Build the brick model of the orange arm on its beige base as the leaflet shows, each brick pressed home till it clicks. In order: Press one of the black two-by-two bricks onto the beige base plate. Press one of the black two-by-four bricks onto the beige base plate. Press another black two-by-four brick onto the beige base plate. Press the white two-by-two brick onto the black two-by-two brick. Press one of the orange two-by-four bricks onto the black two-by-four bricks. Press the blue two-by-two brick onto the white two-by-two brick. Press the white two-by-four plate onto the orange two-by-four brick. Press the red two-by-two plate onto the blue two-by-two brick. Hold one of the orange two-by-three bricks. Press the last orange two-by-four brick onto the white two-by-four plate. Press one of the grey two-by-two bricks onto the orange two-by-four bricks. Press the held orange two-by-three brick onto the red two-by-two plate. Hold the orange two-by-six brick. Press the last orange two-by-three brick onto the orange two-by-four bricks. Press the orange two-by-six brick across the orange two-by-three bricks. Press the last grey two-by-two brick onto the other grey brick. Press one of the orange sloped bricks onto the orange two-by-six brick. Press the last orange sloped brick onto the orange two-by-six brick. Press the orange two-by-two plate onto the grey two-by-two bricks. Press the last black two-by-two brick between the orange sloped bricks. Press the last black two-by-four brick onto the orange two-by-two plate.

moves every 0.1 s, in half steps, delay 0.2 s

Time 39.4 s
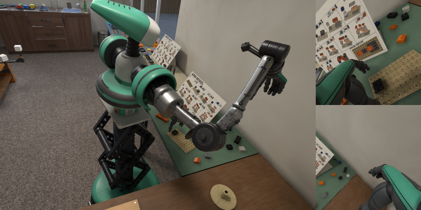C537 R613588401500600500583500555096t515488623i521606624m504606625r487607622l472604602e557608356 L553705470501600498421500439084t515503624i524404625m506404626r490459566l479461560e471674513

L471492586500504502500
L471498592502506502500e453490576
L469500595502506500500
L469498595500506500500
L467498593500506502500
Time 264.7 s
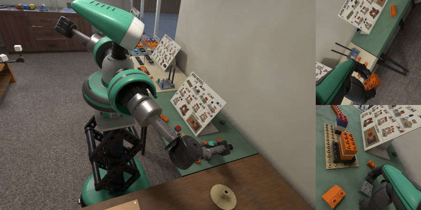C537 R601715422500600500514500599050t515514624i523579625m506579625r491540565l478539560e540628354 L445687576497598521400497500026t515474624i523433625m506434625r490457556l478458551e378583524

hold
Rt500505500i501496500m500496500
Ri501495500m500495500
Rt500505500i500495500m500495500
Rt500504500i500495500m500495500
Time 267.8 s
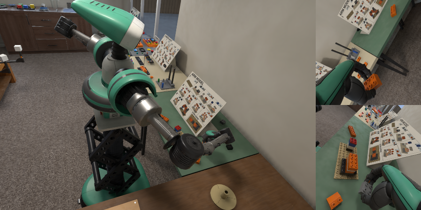C537 R592694426500600500481500598026t515525624i523566625m506566625r490542556l478542551e540621351 L445687576497598521400497500026t515475624i524434625m506435625r490457556l478458551e378583524

R461478527500466502500
R459484527500468502500
R456494526500470502500
R460502525500474502500
R468510521498478502500
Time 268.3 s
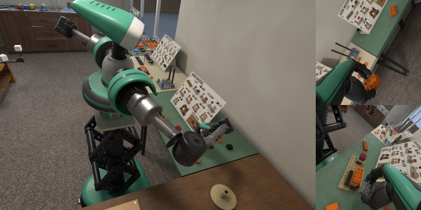C537 R582689432499600500454499589026t515525624i523566625m506566625r490542556l478542551e542621353 L445687576497598521400497500026t515475624i524434625m506435625r490457556l478458551e378583524

R477516517498484502500
R486518509500490502500
R493516504
R497512503500498500500
R500510500
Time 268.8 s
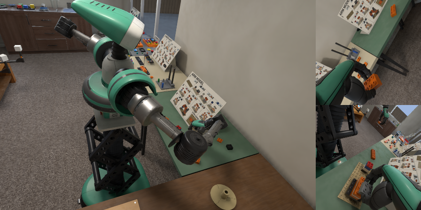C537 R575693437498600500441499581026t515525624i523566625m506566625r490542556l478542551e544624356 L445687576497598521400497500026t515475624i524434625m506435625r490457556l478458551e378583524

hold
Rt502529489r499501499
hold
hold
hold
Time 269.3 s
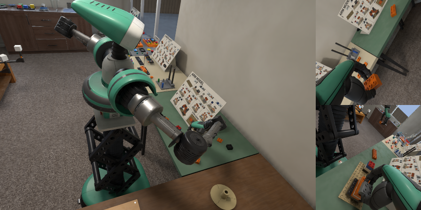C537 R575694437498600500440499580025t515526624i523566625m506566625r490543556l478542551e544624357 L445687576497598521400497500026t515475624i524434625m506435625r490457556l478458551e378583524

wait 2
R500500500
R500502500
R500506498502500500500
R500506498
R500506498502502500500
R498504500
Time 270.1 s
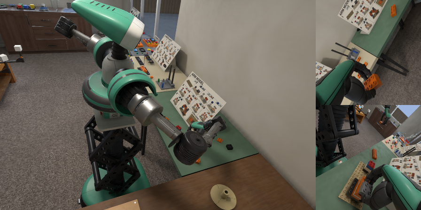C537 R575695437498600501440498580025t515526624i523566625m506566625r490543556l478542551e544625356 L445687576497598521400497500026t515475624i524434625m506435625r490457556l478458551e378583524

R498502500
R500502500
R500504500
R500504500
R500504500
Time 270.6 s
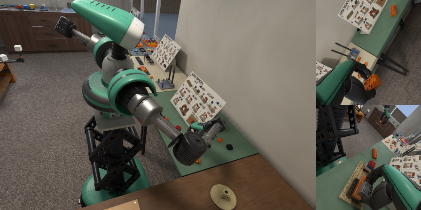C537 R575696437498600501441498581025t515526624i523566625m506566625r490543556l478542551e544625356 L445687576497598521400497500026t515475624i524434625m506435625r490457556l478458551e378583524

hold
R500504500
R500506500
R500508500
hold
R500510500
R500512500
R500514500
hold
R500516500
